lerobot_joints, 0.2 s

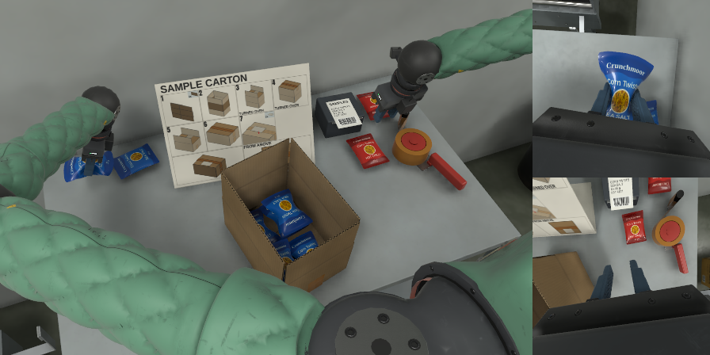R joints 90 54 -111 125 -118 69 78, 661 -217 282, 26 0 -97, 0 -100 0, 31. L joints 79 45 -107 73 -112 74 114, 897 494 148, 5 37 -93, 98 -22 -4, 34. Torso joints 863. Base. Camera 22 385 1110, 55 -25 -80, -39 -92 2
{"right_j1.pos": 90.2, "right_j2.pos": 53.9, "right_j3.pos": -110.5, "right_j4.pos": 124.6, "right_j5.pos": -117.5, "right_j6.pos": 69.4, "right_j7.pos": 77.7, "right_grip.pos": 28, "left_j1.pos": 79.2, "left_j2.pos": 45.5, "left_j3.pos": -106.8, "left_j4.pos": 73.4, "left_j5.pos": -112.1, "left_j6.pos": 73.7, "left_j7.pos": 114.2, "left_grip.pos": 31, "t1.pos": 862.6, "forward.pos": 0.0, "left.pos": 0.0, "turn_left.pos": 0.0}

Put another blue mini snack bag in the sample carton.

{"right_j1.pos": 90.2, "right_j2.pos": 53.9, "right_j3.pos": -110.5, "right_j4.pos": 124.6, "right_j5.pos": -117.6, "right_j6.pos": 69.4, "right_j7.pos": 77.7, "right_grip.pos": 28, "left_j1.pos": 81.9, "left_j2.pos": 47.7, "left_j3.pos": -107.4, "left_j4.pos": 81.2, "left_j5.pos": -113.8, "left_j6.pos": 76.2, "left_j7.pos": 111.0, "left_grip.pos": 29, "t1.pos": 862.4, "forward.pos": 0.0, "left.pos": 0.0, "turn_left.pos": 0.0}
